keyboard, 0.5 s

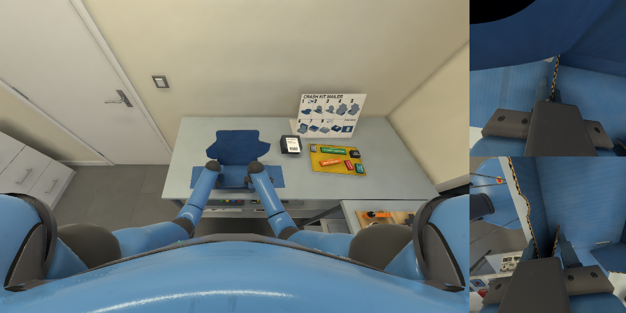R 95 867 334, -1 100 -1, -1 1 100, 44. L -109 888 448, -1 92 38, 100 0 2, 6. Base. Head 0 58. Camera 907, 0 85 53, 100 0 0

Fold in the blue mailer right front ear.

R> d47 w9 z27 L> x6
